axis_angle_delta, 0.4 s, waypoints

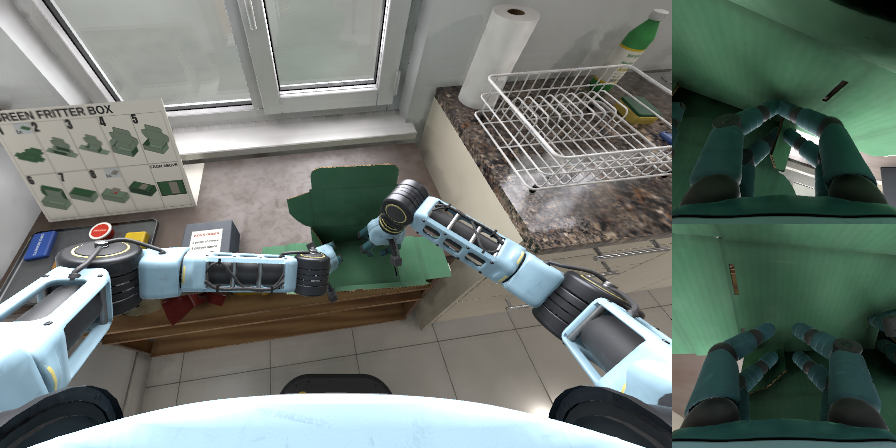R 465 -104 781, 12 12 -98, -14 98 10, 17, tips 19 -17 131, 19 16 131, -19 18 131, -19 -15 131. L 446 34 763, 58 -5 -81, -29 92 -27, 0, tips 17 0 128, 19 -9 130, -19 -7 132, -19 6 129. Base. Head 0 56. Camera 119 1 1399, 56 0 -83, 0 -100 0

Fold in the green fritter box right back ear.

right position: -0.3 -0.3 1.7; rotation: -0.02 0.03 -1.00 1.3; gripper: 1.7; thumb: 0.0 0.0 0.0; index: 0.0 0.0 0.0; middle: 0.0 -0.1 0.0; ring: 0.0 -0.2 0.0
left position: -0.3 0.0 -1.8; rotation: 0.79 0.57 -0.21 1.5; thumb: 0.1 -1.7 -1.0; index: 0.0 3.4 -2.2; middle: 0.0 3.4 -2.5; ring: 0.0 -3.0 -2.0
base: 0.0 0.0 0.0
